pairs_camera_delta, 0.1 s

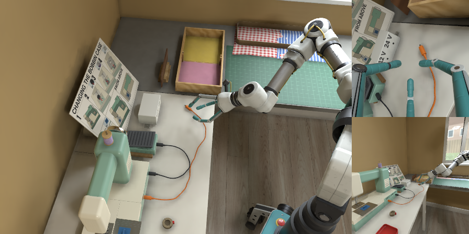R 83 -29 1487, -73 20 65, 60 63 49, 45, tips 0 -29 200, 25 14 199, -25 15 200. Base. Camera 1982, 1 -61 -79

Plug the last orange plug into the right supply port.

position x=+11 y=-20 z=+34 rotation rx=+0.0 ry=+0.5 rz=+0.9 grip=-1 thumb thumb_x=+0 thumb_y=+0 thumb_z=+0 index index_x=+0 index_y=+0 index_z=+0 middle middle_x=+0 middle_y=+0 middle_z=+0 | base forward=+0 left=+0 turn_left=+0.0
